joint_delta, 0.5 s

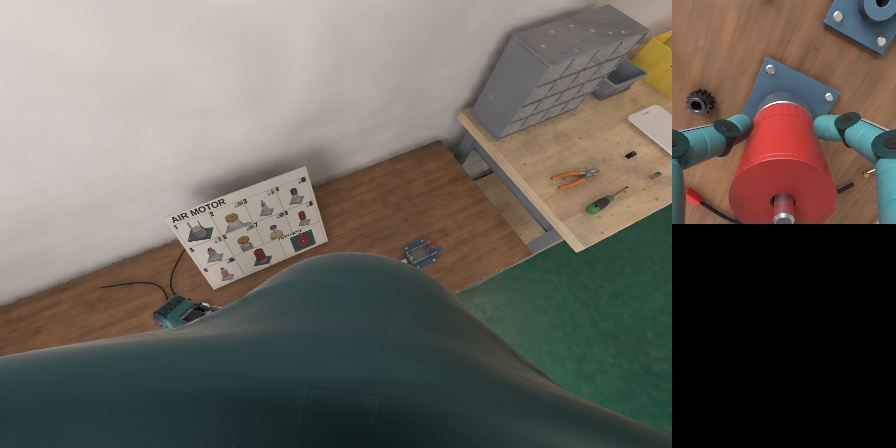R joints -81 19 55 31 -99 51, 76 347 67, 0 0 -100, 88 47 0, 53, tips 0 -36 152, 30 17 152, -30 17 152. Torso joints 843. Base. Camera 92 10 957, 44 6 -90, 14 -99 0

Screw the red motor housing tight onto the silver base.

R520443583570595681485t500507498i487498496m514498496 B500500500
